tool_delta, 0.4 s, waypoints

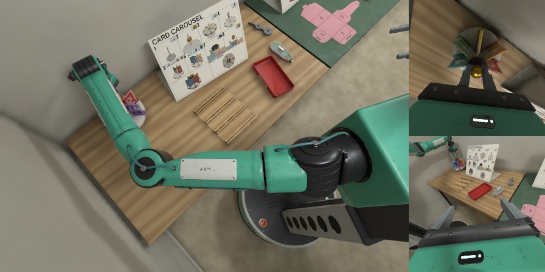R 711 730 613, -94 35 5, 7 5 100, 110. L -352 840 429, 1 100 0, 41 0 91, 27. Base. Camera 1767, 0 95 32, 100 0 0

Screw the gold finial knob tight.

R500500501 L500500501499500407515 B500500500
